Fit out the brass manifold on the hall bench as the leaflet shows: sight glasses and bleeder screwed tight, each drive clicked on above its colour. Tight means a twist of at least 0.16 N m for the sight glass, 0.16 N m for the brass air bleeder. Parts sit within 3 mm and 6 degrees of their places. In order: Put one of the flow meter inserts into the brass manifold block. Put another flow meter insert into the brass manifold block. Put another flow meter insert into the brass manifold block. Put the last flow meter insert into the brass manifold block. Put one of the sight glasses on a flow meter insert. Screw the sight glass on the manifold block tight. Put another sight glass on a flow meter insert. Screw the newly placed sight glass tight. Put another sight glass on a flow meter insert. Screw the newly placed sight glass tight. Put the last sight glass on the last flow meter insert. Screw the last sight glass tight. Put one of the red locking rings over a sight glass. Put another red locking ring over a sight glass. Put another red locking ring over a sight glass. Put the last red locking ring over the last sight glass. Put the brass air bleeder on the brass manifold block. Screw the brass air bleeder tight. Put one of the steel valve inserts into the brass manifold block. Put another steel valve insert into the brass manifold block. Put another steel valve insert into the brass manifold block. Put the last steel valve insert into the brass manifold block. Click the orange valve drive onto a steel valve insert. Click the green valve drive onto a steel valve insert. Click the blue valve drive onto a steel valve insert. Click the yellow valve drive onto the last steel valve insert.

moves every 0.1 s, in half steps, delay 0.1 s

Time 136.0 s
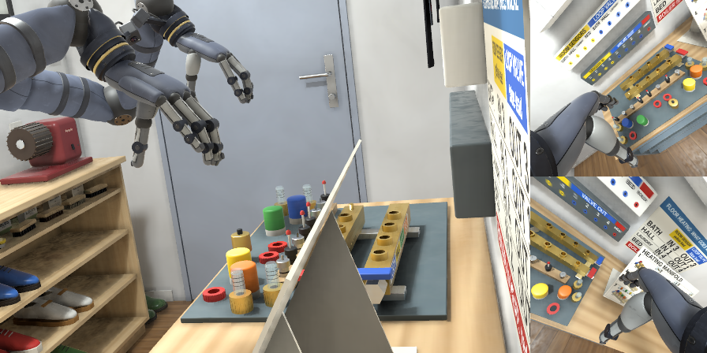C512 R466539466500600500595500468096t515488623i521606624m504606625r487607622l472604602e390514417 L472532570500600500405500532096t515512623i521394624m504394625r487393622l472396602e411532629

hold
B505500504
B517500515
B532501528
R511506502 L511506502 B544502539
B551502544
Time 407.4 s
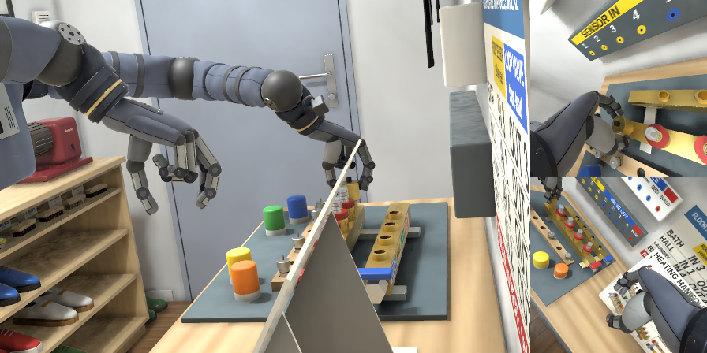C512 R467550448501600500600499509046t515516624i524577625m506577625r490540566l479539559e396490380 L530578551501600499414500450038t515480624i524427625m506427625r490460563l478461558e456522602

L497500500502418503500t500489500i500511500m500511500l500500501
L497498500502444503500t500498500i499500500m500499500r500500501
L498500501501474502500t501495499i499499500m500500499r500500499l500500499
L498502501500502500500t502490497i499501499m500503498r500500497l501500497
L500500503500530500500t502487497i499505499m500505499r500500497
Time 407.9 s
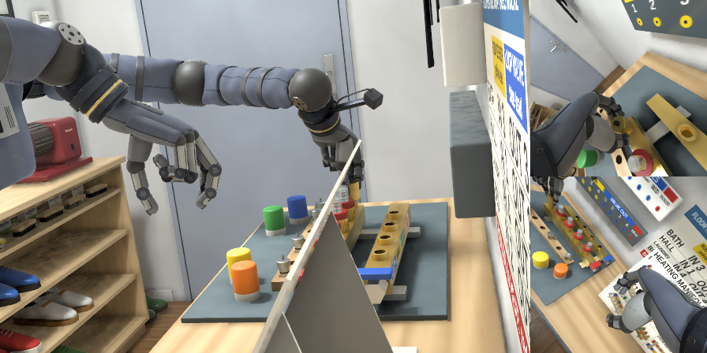C512 R467550448501600500600499509046t515516624i524577625m506577625r490540566l479539559e396490380 L530578551500600500461500408030t514476624i524430625m506430625r490460566l479461559e462524584

L501500504500552500500r500500497l501500497
L502500503500578500500t500487497i500506499m500505499r500500497e481488574
L502500503500596500500r500500497l500500498
L501500502500604500500r500500497l500500498
L501500502500604500500i499504499l500499498e465488577
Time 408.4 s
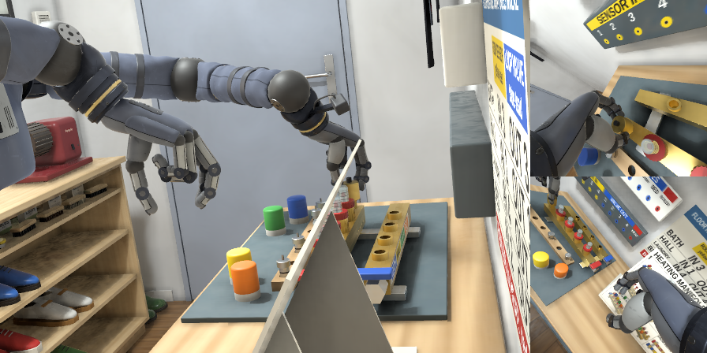C512 R467550448501600500600499509046t515516624i524577625m506577625r490540566l479539559e396490380 L530578551500600500417500444027t516474624i524432625m506432624r490460561l479461555e457522599

L501500502498602501500t499487497r500499497l500499498
L500500500498598501500e471482552
L500500500499586498500
L501500502499576498500i500505499r499499499l500499499
L501500502497572500500e496494508
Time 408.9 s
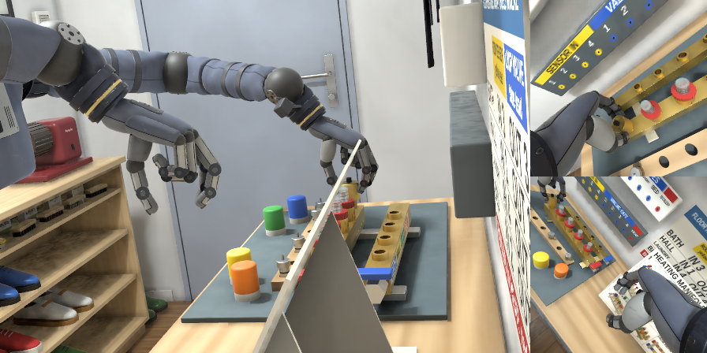C512 R467550448501600500600499509046t515516624i524577625m506577625r490540566l479539559e396490380 L529578551500600501405499531027t515474624i523432625m506432625r490459557l479460552e450518615

L503500500497570500500
L502500499500568500500m500505498r500499499l500499499
L502500499500570500500
L502500499498576501500
L503502500498582501500
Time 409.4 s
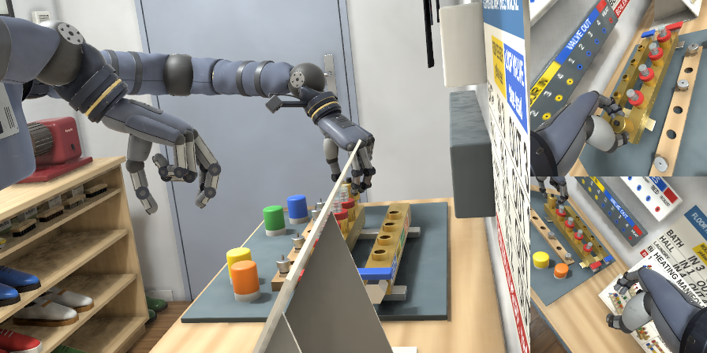C512 R467550448501600500600499509046t515516624i524577625m506577625r490540566l479539559e396490380 L530578551500600501445499583027t515474624i524432625m506432624r490458556l478458551e451520612

L502502499500576500500
L502502499500562500500t498488497m500505499r500499500
L500500497500534500500t499494499i500502500m500502500
L499500498500498500500t500501500i500499500m500499500r500501500
L500502500500462500500t500501500i500498500m500498500r500501500
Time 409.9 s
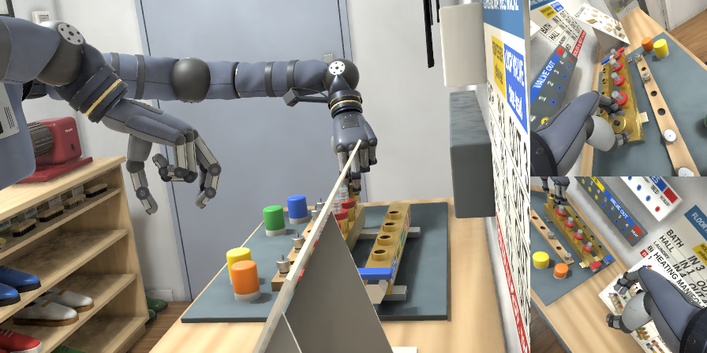C512 R467550448501600500600499509046t515516624i524577625m506577625r490540566l479539559e396490380 L530578551500600500501500600027t516474624i524432625m506432625r490457556l478458551e459522596

L498502501500430500500t500502500i500497500m500497500
L498500501500416500500t501502500i500497500
L497498500500420500500e469482559
L499498498500428500500t500502500m500499500r500501504l500501503
L500498497499430498500t499502500i500499500m500498500r500501503
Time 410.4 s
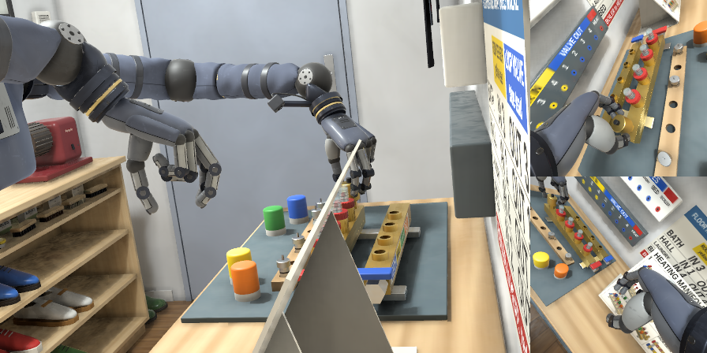C512 R467550448501600500600499509046t515516624i524577625m506577625r490540566l479539559e396490380 L530579551500600501445499583034t516477624i524428625m506429625r490458556l478458551e451522612

L499500498500428500500r500501507l501502506
L500500500498428501500l500501503
L501500502500426500500t500501500l500500503
L500498500500416500500r500500502l500500502
L502498499499408498500r500500502
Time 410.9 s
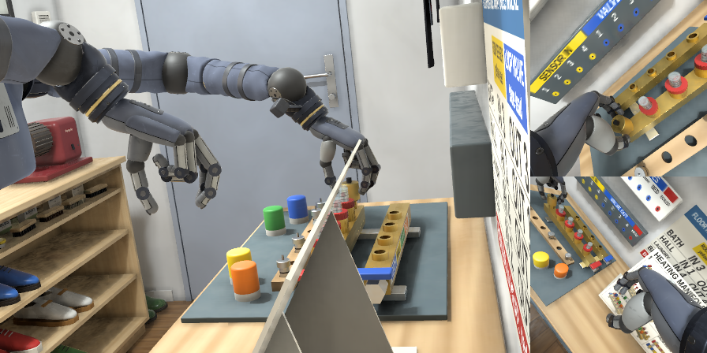C512 R467550448501600500600499509046t515516624i524577625m506577625r490540566l479539559e396490380 L529579551499600500405499530037t515479624i524427625m506427625r490460564l478460557e450519615

L502500499502400499500
L502500499501394502500r500500501l501500501
L500500500501392502500e540510410
L500500500501392502500t500498500i500502500m500501500l501501501
L499500498501408502500t500489500i500510500m500510500l500501501
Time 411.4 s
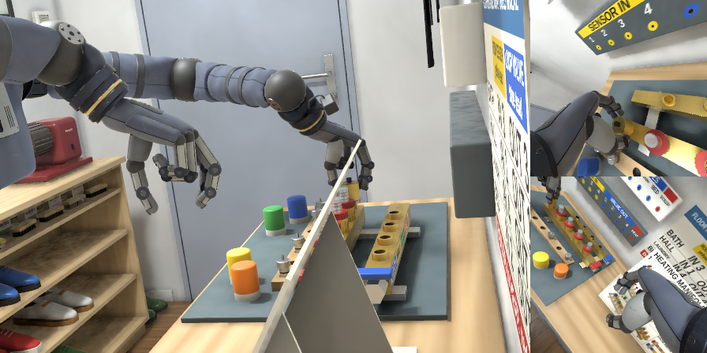C512 R467550448501600500600499509046t515516624i524577625m506577625r490540566l479539559e396490380 L530578551500600499420500439038t515480624i524427625m506427625r490460566l479460559e458522599

L496502498501432502500t500497500i499501500m500501500
L497500500501464502500t501493498i499501499m500501499r500500498l500500498
L498502501501492502500t502489497i499502499m500502498r500500497
L500502503501520502500t501488497m500504499r500500497l501499497e497492520
L500500503500542500500t501488497i500505499m500505499r500500497l501499497
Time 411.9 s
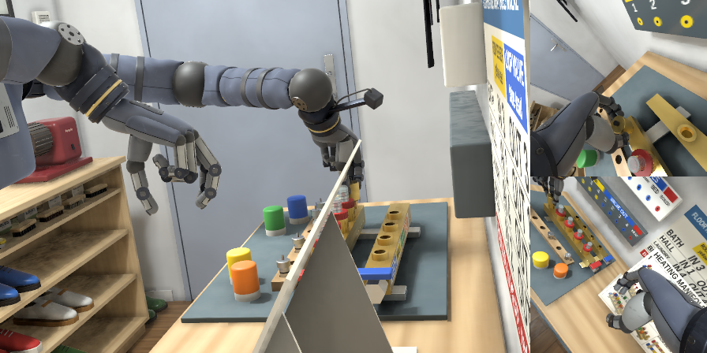C512 R467550448501600500600499509046t515516624i524577625m506577625r490540566l479539559e396490380 L530578551500600500458500409028t515474624i523431625m506431624r490460564l479461558e461523586

L500500503500568500500i499506499r500500497
L500500503500592500500t500488497m500505499r500500497l500500498
L500500503500602500500r500500497l500500498e466486594
L500500503500604500500i500505499l500500498
L500500503498604501500t500487497r500499497l500499498
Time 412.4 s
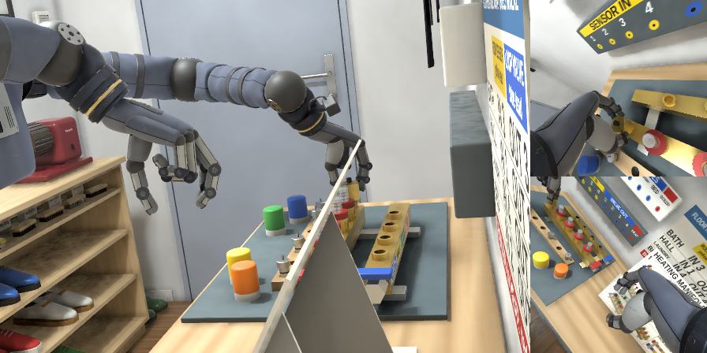C512 R467550448501600500600499509046t515516624i524577625m506577625r490540566l479539559e396490380 L530578551500600500411500454027t516474624i523432625m506432624r490460560l479460554e456522602

L501502502498602501500e469488556
L501502502500592500500e481478537
L501502502499580498500t499487497r499499499l500499499
L501502502497574500500
L501502502497572500500
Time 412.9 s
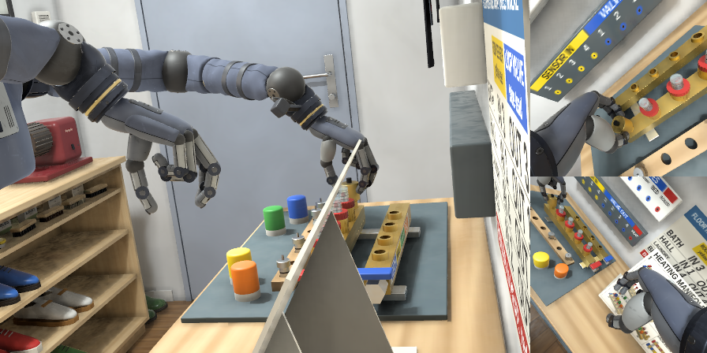C512 R467550448501600500600499509046t515516624i524577625m506577625r490540566l479539559e396490380 L529578551500600501411499546027t516474624i524432625m506432624r490458557l478458551e450518616

L501502502499572498500r500498499
L501502502500572500500
L503502500500574500500
L503500500499580498500e529526443
L503502500499578498500
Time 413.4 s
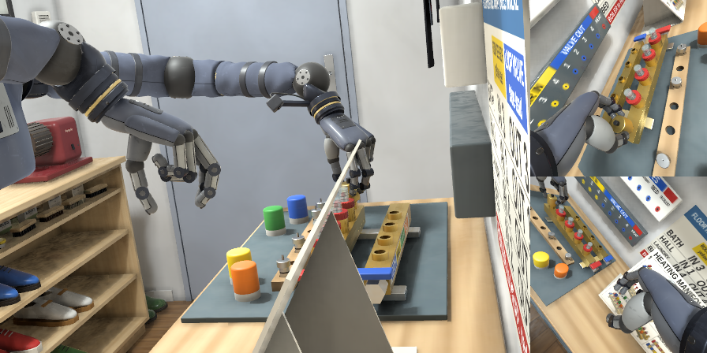C512 R467550448501600500600499509046t515516624i524577625m506577625r490540566l479539559e396490380 L530578551500600501454499589027t516474624i524432625m506432625r490457556l478458551e452522610

L502502499498568501500
L502502499500550500500
L500502497500526500500
hold
hold
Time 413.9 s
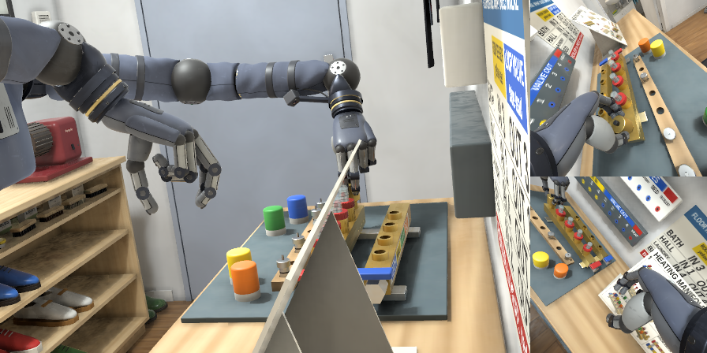C512 R467550448501600500600499509046t515516624i524577625m506577625r490540566l479539559e396490380 L530578551500600500504500600027t516473624i524432625m506432625r490457556l478458551e459523595

hold
L500502497500488500500t499493498i499503499m500503499
L502502499500472500500t500499500i500501500m500501500
L501502502500446500500t501501500i500498500m500499500
L501502502500422500500t501502500i500497500m500497500
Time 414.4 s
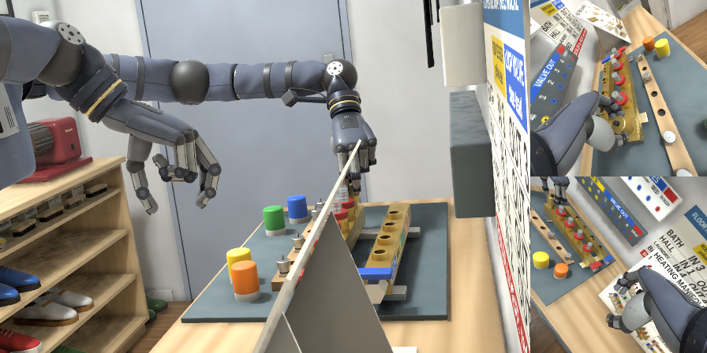C512 R467550448501600500600499509046t515516624i524577625m506577625r490540566l479539559e396490380 L530578551500600500494500600028t515475624i524432625m506432625r490457556l478458551e457524598

L500502500500418500500t501502500i500496500m500496500
L499500498499422498500
L499498498499426498500t500502500r500501502l500501501
L499498498497428500500r500504504l500500503
L499500498498428501500t499502500i500499500r500501505l500501503
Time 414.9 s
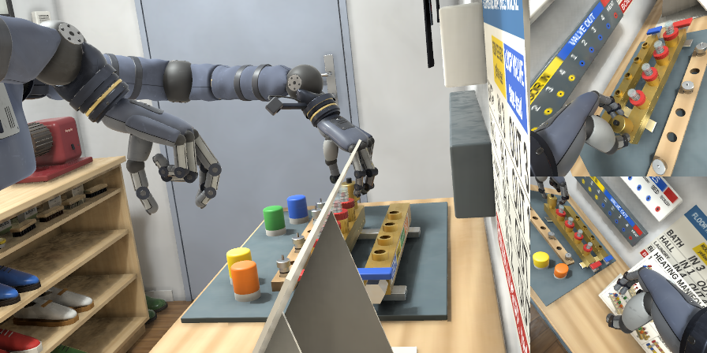C512 R467550448501600500600499509046t515516624i524577625m506577625r490540566l479539559e396490380 L530579551500600501429499571035t516477624i524428625m506427625r490457556l478458551e449523614

L500500500500428500500r500501503l501502506
L501498502500420500500m500499500r500499504
L500498500500412500500
L502498499500404500500r500500503l500500502
L502500499500396500500
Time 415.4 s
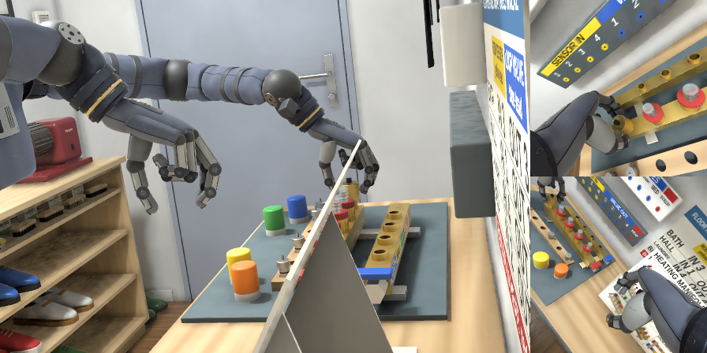C512 R467550448501600500600499509046t515516624i524577625m506577625r490540566l479539559e396490380 L529579551500600500400500505037t515479624i524427625m506426625r490459563l479461558e451523612

L502500499503392500500r500500502
L500502500503392500500r500501501e539510403
L500500500501400502500t500494500i500506500m500506500r500501501
L497500500501420502500t500489500i500511500m500511500
L494502499501446502500t500499500i499499500m500499500
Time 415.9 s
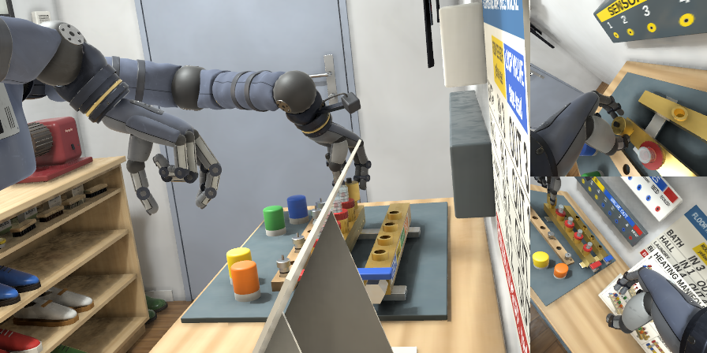C512 R467550448501600500600499509046t515516624i524577625m506577625r490540566l479539559e396490380 L530578551501600499441500420035t515478624i524428625m506428625r490460566l478461559e459526591

Lt501496499i499497500m500498500r500500499l501500499
L498502501500506503500t502491497i499500499m500501498r500500497l501500497
L498500501501532502500t502489497i499504499m500504498
L500500503500554500500t501487497i500507499m500506498r500500497l501500497e488492557
L500500503500580500500t500488498r500500497
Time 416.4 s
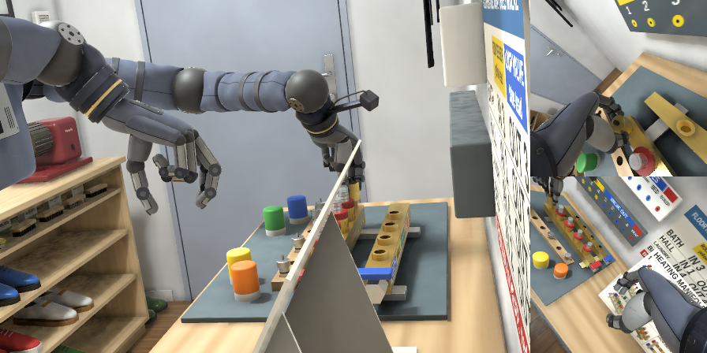C512 R467550448501600500600499509046t515516624i524577625m506577625r490540566l479539559e396490380 L529579551500600500447500415028t516473623i523430625m506431624r490460563l479461557e460527590

L501500502500598500500m500505499r500500497l500500498
L501500502498604501500t500488497i499505499r500500497l500500498
L500500503498604501500r500499497l500500498e463486581
L501500502500604500500l500499498
L500500500499598498500e475480549
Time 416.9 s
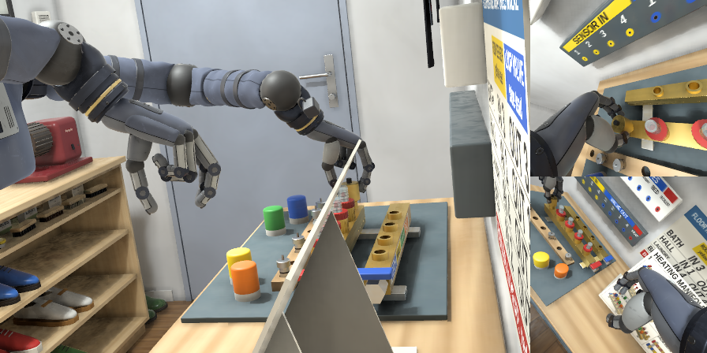C512 R467550448501600500600499509046t515516624i524577625m506577625r490540566l479539559e396490380 L529579551499600500402499481027t516473624i523431625m506431624r490460559l479460554e453525608

L498502501499588498500m500504499r500499498l500499498
L501502502499580498500
L501500502498574501500
L500500500498572501500r499498499l500499500
L502502499499574498500
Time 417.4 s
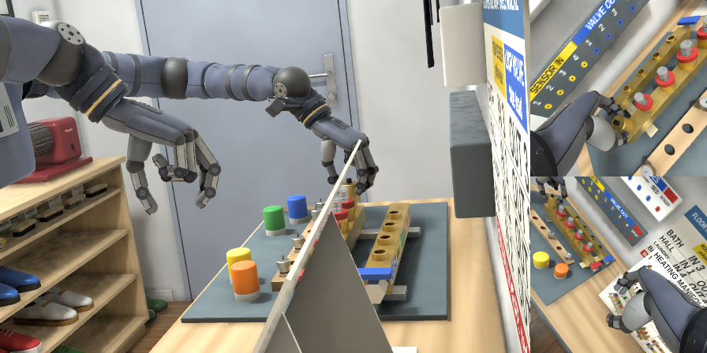C512 R467550448501600500600499509046t515516624i524577625m506577625r490540566l479539559e396490380 L529579551500600501419499558027t516473624i523431625m506431624r491459556l478459551e449522615

L502500499499576498500
L500500500500580500500
L502500499500582500500
L502500499500572500500
L500500497500552500500t499492498i500504499m500503499
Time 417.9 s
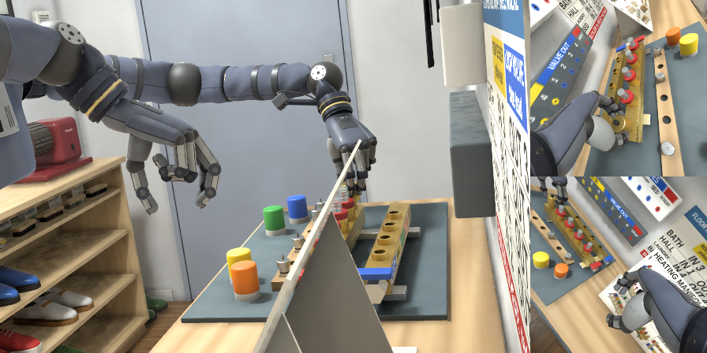C512 R467550448501600500600499509046t515516624i524577625m506577625r490540566l479539559e396490380 L530579551500600500479500598027t516473624i523431625m506431625r490457556l478458551e455525604

L499500498500516500500t500498500i500501500m500501500e514490479
L499500498500480500500t500501500i500499500m500499500
L500500500502446499500t500501500i500497500m500497500
L500500500502420499500t501502500i500496500m500496500
L498498501500416500500t501501500m500498500
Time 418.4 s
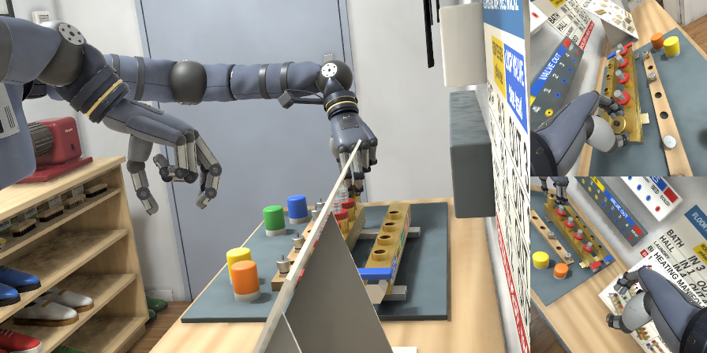C512 R467550448501600500600499509046t515516624i524577625m506577625r490540566l479539559e396490380 L530579551500600501473499596032t515476624i524429625m507429624r490457556l478458551e453524608

L498500501500422500500e473480551
L500500500499426498500t500502500r500501502l500501501
L500498497499428498500m500499500r500502506l501502505
L499500498500428500500t499502500r500501505l500501503e495500506
L500500500500428500500i500499500l501502504
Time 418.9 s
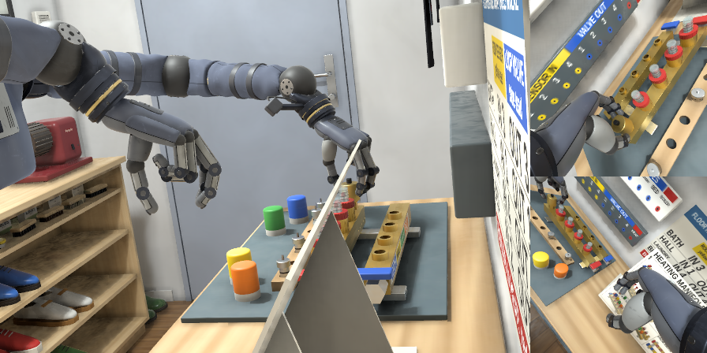C512 R467550448501600500600499509046t515516624i524577625m506577625r490540566l479539559e396490380 L530579551500600501420499559036t516478624i524427625m507428625r490459558l478459553e449520616

L500500500500420500500r500500502l501502503
L502500499500410500500t500501500r500500502e519508468
L502500499499404498500r500500502l500500502
L502500499500398500500r500500502e536508432
L502500499501392502500r500500502
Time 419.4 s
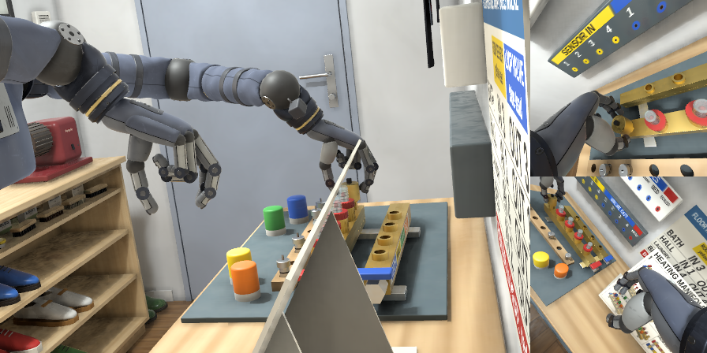C512 R467550448501600500600499509046t515516624i524577625m506577625r490540566l479539559e396490380 L530579551500600499401500484038t515480624i524426625m507427625r490459563l479462558e452523609

L500498500501390502500l500499501
L497500500501400502500t500493500i500507500m500506500r500501502
L497502500501422502500t500497500i500504500m500503500r500501501e522502420
L497502500502450503500t500495500r500501500l501500499
Lt501491498i500502499m500503499r500500497l501500497
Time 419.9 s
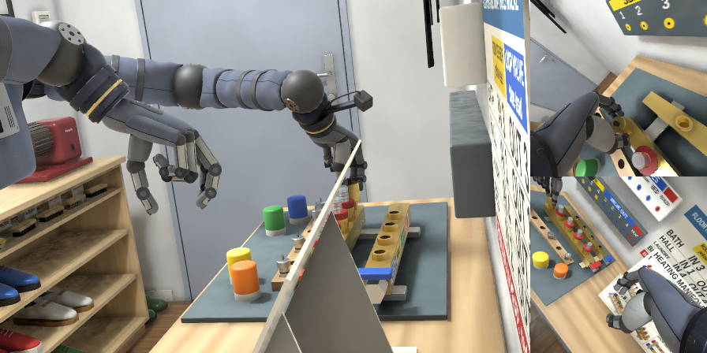C512 R467550448501600500600499509046t515516624i524577625m506577625r490540566l479539559e396490380 L530579551501600499453500412031t515476624i524431625m507430625r490460566l478461559e461525587

L498500501501510502500t501487497i499505499m500505499
L500500503500534500500r500500497l501500497
L501500502500558500500t501487497i499506499m499506499r500500497
L501500502500582500500l501500498
L501500502500598500500r500500497l500500498e472486589
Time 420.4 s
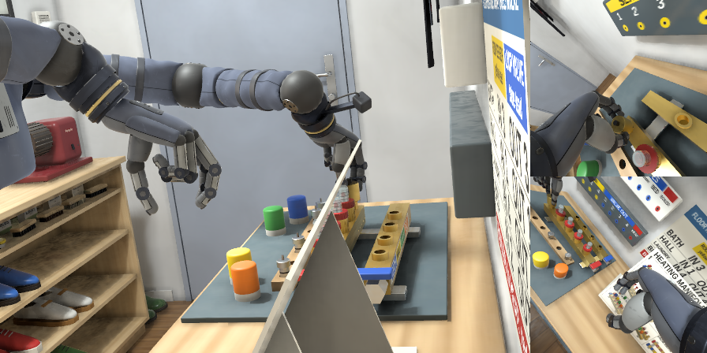C512 R467550448501600500600499509046t515516624i524577625m506577625r490540566l479539559e396490380 L530579551500600500440500420027t515474624i523432625m506432625r490460562l479461556e460525590

L500502503500604500500l500500498
L500502503498604501500t500486497i500505499r500499497l500500498
L501500502498602501500e465484567
L501500502497596500500
L501502502497584500500t499487497r500499498l500499499e485484529
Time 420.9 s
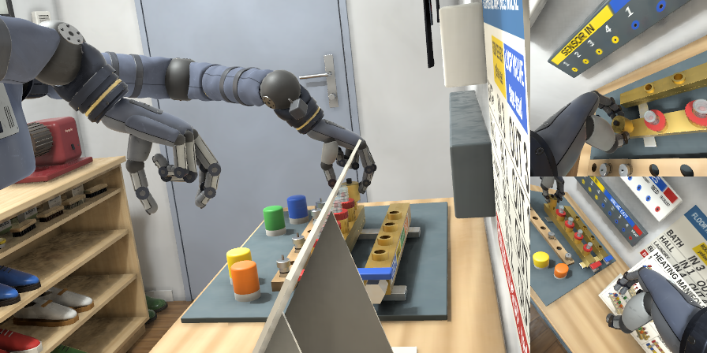C512 R467550448501600500600499509046t515516624i524577625m506577625r490540566l479539559e396490380 L529579551499600501400499503027t516474624i524432625m505432625r490459558l479461553e451521612

L500500500499576498500
L500500500499572498500
L501500502498570501500t499487497m501505498r499498499l500499499
L503500500500570500500
L503500500499574498500
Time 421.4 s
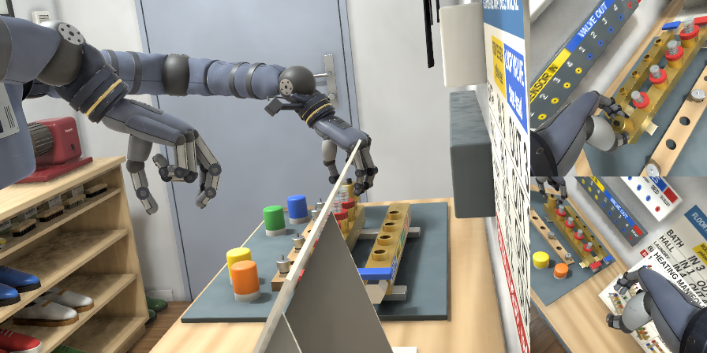C512 R467550448501600500600499509046t515516624i524577625m506577625r490540566l479539559e396490380 L529579551500600500427499569027t515474624i524432625m506432625r490458556l478459551e450520615

L503500500500580500500
L503500500500582500500
L502500499500572500500
L500500500500556500500
L499500498500532500500
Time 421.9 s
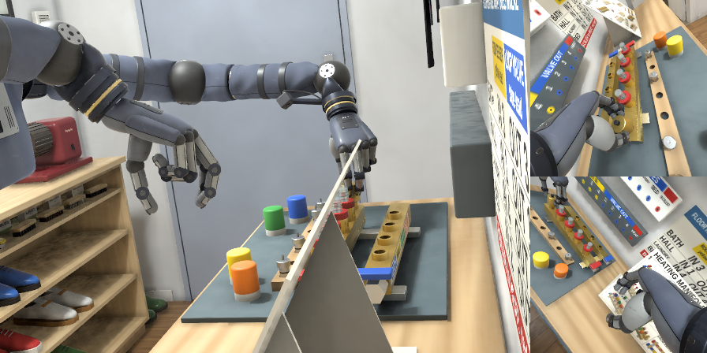C512 R467550448501600500600499509046t515516624i524577625m506577625r490540566l479539559e396490380 L530579551500600500490500600027t516474624i524432625m507432625r490457556l478459551e457524600

hold
hold
hold
Lt498492498i499504499m500504499l500499500
hold
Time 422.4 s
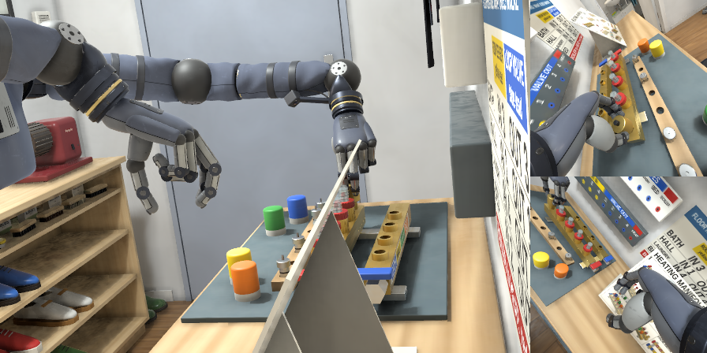C512 R467550448501600500600499509046t515516624i524577625m506577625r490540566l479539559e396490380 L530579551501600499504500600027t515474624i524432625m506432625r490457556l478459551e459523595

hold
Lm500503499
Lt499493498i500502499
L500500500500490500500t500498500i500501500m500501500
L500500500500474500500t500501500i500499500m500499500
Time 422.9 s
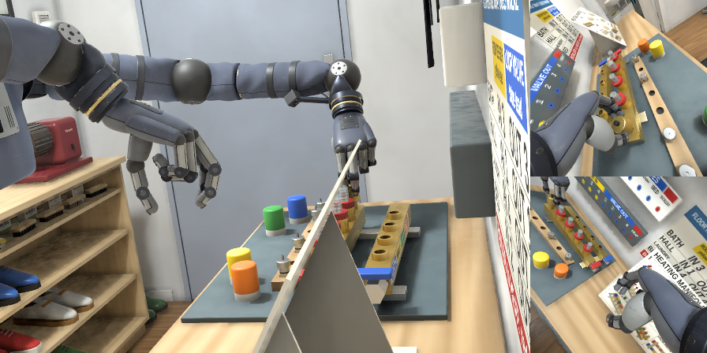C512 R467550448501600500600499509046t515516624i524577625m506577625r490540566l479539559e396490380 L530579551500600500504500600028t514475624i524432625m506432625r490457556l478458551e459523595

L501500502500446500500t500502500i500498500m500498500
L501502502500422500500t500503500i500496500m500496500e460500580
L498500501500416500500i500496500
L497500500500422500500t501503500i500498500r500501501l500501501
L499500498499426498500i500499500m500499500r500501502l501502505
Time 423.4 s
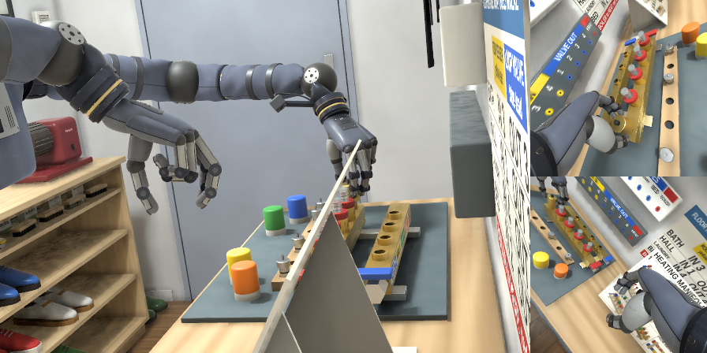C512 R467550448501600500600499509046t515516624i524577625m506577625r490540566l479539559e396490380 L530579551500600501446499584036t514479624i524427625m507428625r490457556l478458551e450522613

L500500497499428498500m500499500r500502506l501501503
L500498497498430501500r500501504l501501505
L500498500498430501500r500501506l501501504
L501500502500424500500r500501505
L500500500500414500500r500501503l500501502
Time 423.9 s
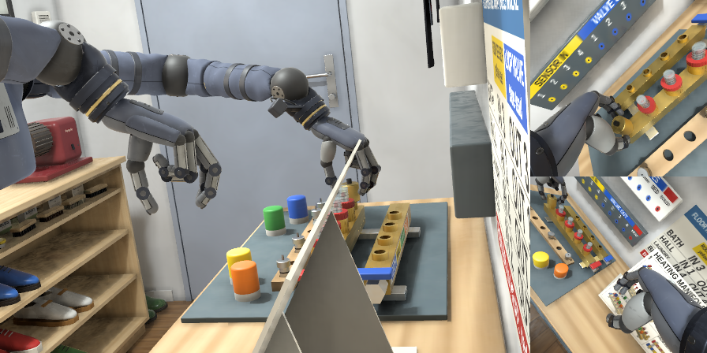C512 R467550448501600500600499509046t515516624i524577625m506577625r490540566l479539559e396490380 L530579551500600500407500538038t515480624i524427625m507427625r490459562l478460557e449520615

L502500499500406500500r500500502
L502500499502398499500l500500501
L502502499503392500500e537512419
L500500500501390502500
L500498500501398502500t500494500i500505500m500506500
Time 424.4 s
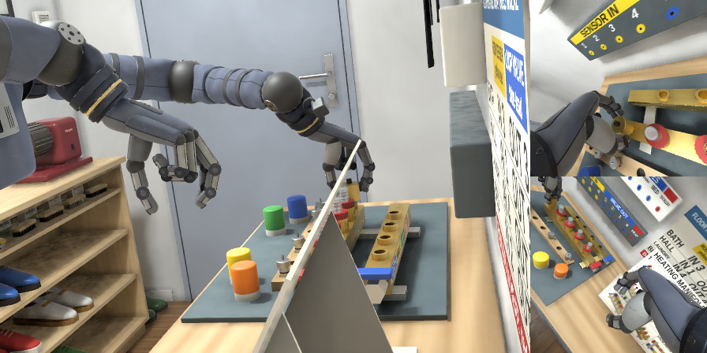C512 R467550448501600500600499509046t515516624i524577625m506577625r490540566l479539559e396490380 L530579551500600499413500450038t515480624i524427625m507427625r490460566l478461559e456523602

L496502498501418502500
L496502498501444502500t500495499i500501500m500502499r500500499e514498442
Lt501493498i499501500m500501499r500500497l501500497
L500500503501504502500t501491498i499502500m500503499
L500500503501530502500i499502499r500500497
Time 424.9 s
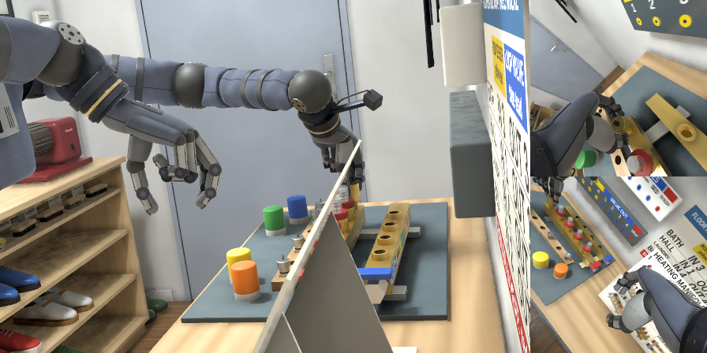C512 R467550448501600500600499509046t515516624i524577625m506577625r490540566l479539559e396490380 L530579551501600500460500408030t514475624i524431625m507430625r490460565l478461558e461525584

L500500503500552500500t501490498i500504499m499505499r500500497l501499498
L500500503500578500500i500504499l501499498
L500500503500600500500r500500497l500500498e468488594
L500502503498608501500l500500498
L500502503498606501500t499490498r500499497l500500498
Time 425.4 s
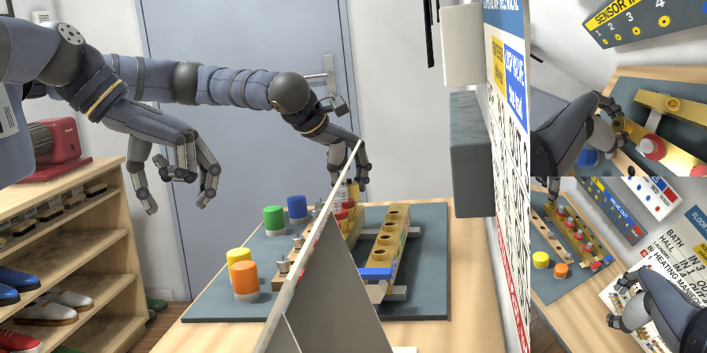C512 R467550448501600500600499509046t515516624i524577625m506577625r490540566l479539559e396490380 L530579551500600500416500445027t516475624i523432625m506432625r490460561l479460555e457523600

L500500503500604500500t498490498m501504499l500499498e465486567
L498502501500600500500r500499498e475476549
L498502501497588500500
L501500502497578500500r500499499l500499499
L500500500499572498500
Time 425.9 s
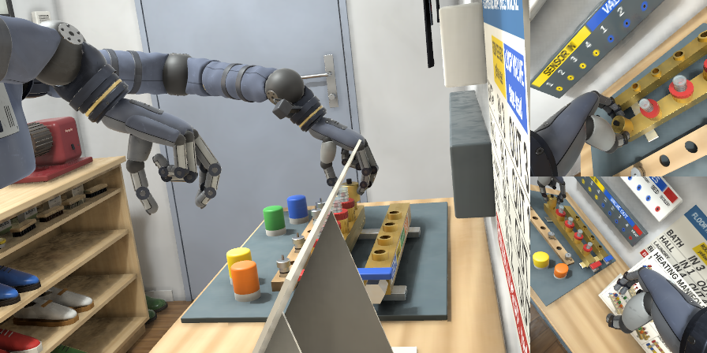C512 R467550448501600500600499509046t515516624i524577625m506577625r490540566l479539559e396490380 L529579551499600501406499535027t517474624i523431625m506432625r490459557l478459552e450519615

L502500499499564498500t494491498i500505499r500499499
L503500500500552500500
L503500500498530501500
hold
L501500502499502498500t493490498i499502500r499499499
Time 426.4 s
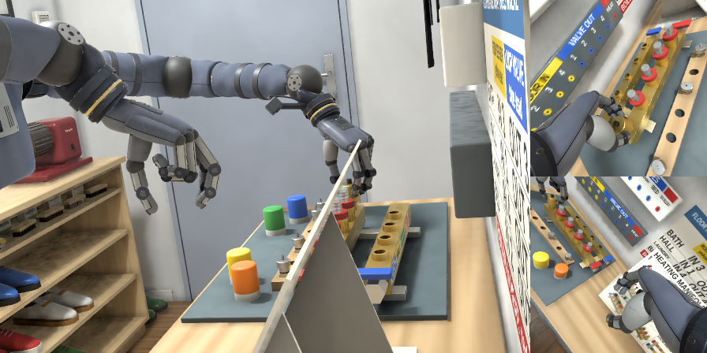C512 R467550448501600500600499509046t515516624i524577625m506577625r490540566l479539559e396490380 L530579551500600500435499576027t518474624i524433625m506432625r490458556l478458551e450521614

hold
hold
L503500500500504500500t493487496i500505499m500505498
L503500500500510500500t494478492i499510497m500510496r500500501
L503500500500520500500t495472489i499512496m500513495
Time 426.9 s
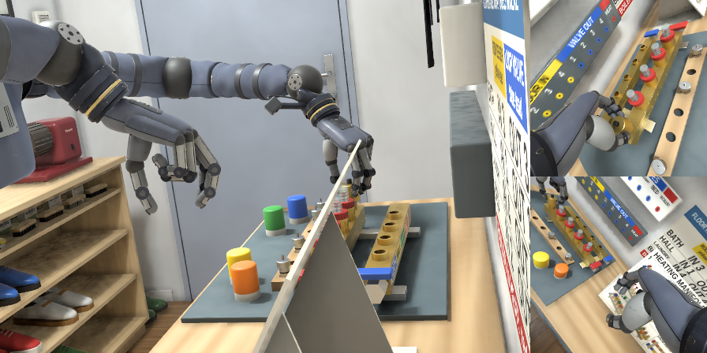C512 R467550448501600500600499509046t515516624i524577625m506577625r490540566l479539559e396490380 L529579551500600500438500578026t517474624i523433625m506432625r489457556l478458551e450522613

L504500502500530500500t495472489
L504500502500542500500t495471489i499513497m499515495r500500499e515504474
L503500500502554499500i498513496
L503500500502558499500t494471489
L503500500500558500500
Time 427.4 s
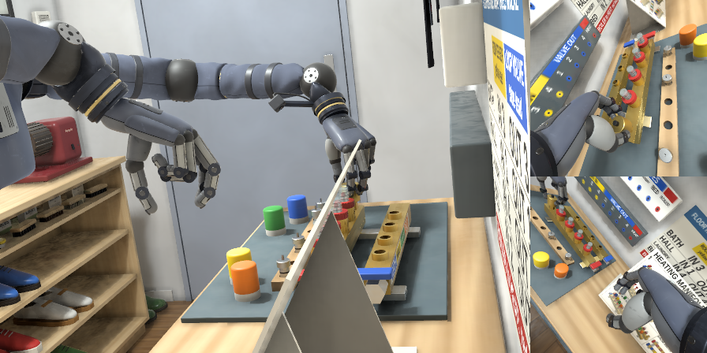C512 R467550448501600500600499509046t515516624i524577625m506577625r490540566l479539559e396490380 L529579551500600500465500594024t519473624i524434625m505433625r490457556l478458551e453523608

L503500500500550500500t491471488i499513496
L503500500500538500500
L500500500500522500500t486471489i499514496m502513495
Lt484472489
hold
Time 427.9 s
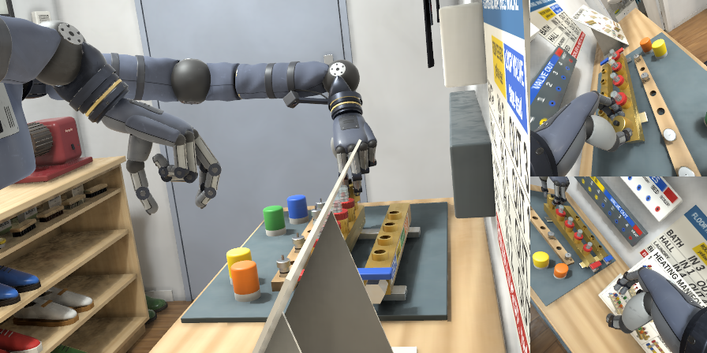C512 R467550448501600500600499509046t515516624i524577625m506577625r490540566l479539559e396490380 L529579551500600499502501600022t523471624i524434625m505434625r490457556l478458551e459523596

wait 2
Lt495486496i499506498m500507497
L503500500t500499500i500499500m500501500
L503498500503500500500t500501500i500498500m500499500
L501494502t499502500i500498500m500497500
L501482502500500500500t498503500i500497500m500496500
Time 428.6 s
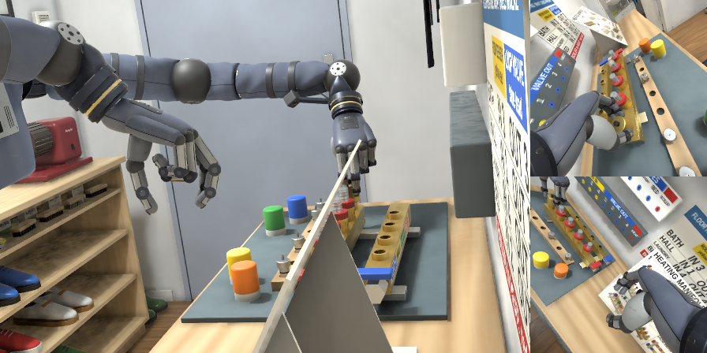C512 R467550448501600500600499509046t515516624i524577625m506577625r490540566l479539559e396490380 L530579551500600500503500600026t525473624i524432625m505433625r490457556l478458551e459523595

L500468503500498500500t498501500i500499500m500499500
L493454510500490500500t496506500i500495500m500496500r500502502l500501501
L484446522500482500500t495503500i500498500m500499500r500503503e477476563
L473462548500476500500t495502500i499500500m501499500r500501506l501502505e463480583
L461490567498474501500t495498500m501502500r500500508l501502508
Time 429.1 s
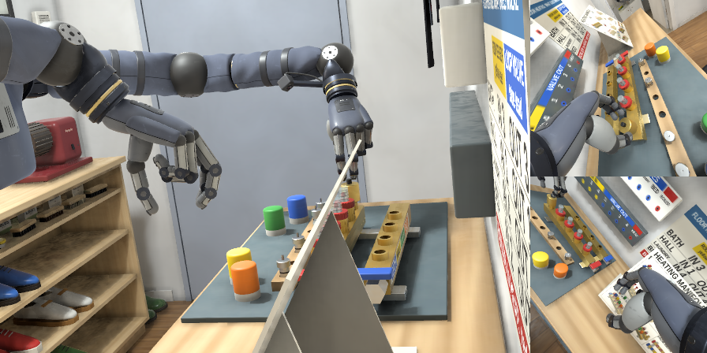C512 R467550448501600500600499509046t515516624i524577625m506577625r490540566l479539559e396490380 L528569553501600500495500600036t520479624i525427625m506428625r490459558l478459552e456519603

L458520577498472501500t497494499m500502499r500500506l501501506
L461540575500470500500t498499500m500501500r500500504l500500503
L469556561500470500500t500495499i500502500m500503499r500500501
L475560547498474501500t499502501i500501501m500500501
L485550526498482501500t500497500i500501500m500501500
